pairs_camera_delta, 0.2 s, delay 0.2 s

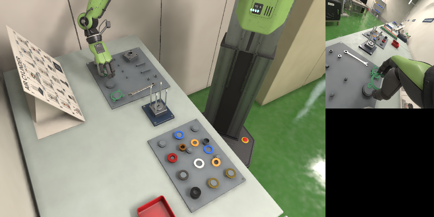R -244 -166 1156, -2 64 77, 49 68 -55, 46, tips 15 16 124, 24 78 126, 6 76 125, -10 40 63. Base. Camera 881, 3 -64 -77

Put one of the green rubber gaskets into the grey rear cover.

position x=+3 y=-28 z=-33 rotation rx=+0.2 ry=-0.3 rz=+0.6 grip=-4 thumb thumb_x=+0 thumb_y=+3 thumb_z=+0 index index_x=+0 index_y=-2 index_z=+0 middle middle_x=+0 middle_y=+0 middle_z=+0 ring ring_x=+0 ring_y=+0 ring_z=+0 | base forward=+0 left=+0 turn_left=+0.0
